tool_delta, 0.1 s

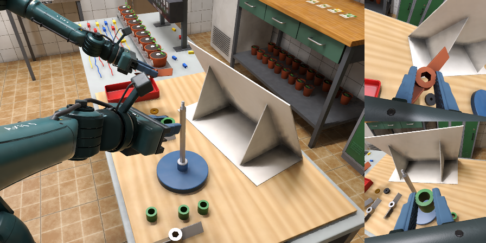R -26 358 428, 54 50 67, 78 0 -63, 25. L -97 485 863, 86 50 6, 19 -22 -96, 29. Camera 656, 0 63 77, 100 0 0

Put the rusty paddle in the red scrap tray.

R500500500500500500475 L489477496509497499472
